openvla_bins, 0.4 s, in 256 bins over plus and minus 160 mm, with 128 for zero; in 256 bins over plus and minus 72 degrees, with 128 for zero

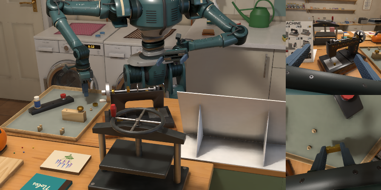R -286 -13 2017, 3 91 42, -32 -39 87, 33. L 127 -154 1909, -37 45 -81, -90 6 44, 110. Base. Camera 888, -3 -91 -42

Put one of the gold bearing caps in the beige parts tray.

121 150 141 128 128 128 0 128 128 128 128 128 128 254 128 128 128
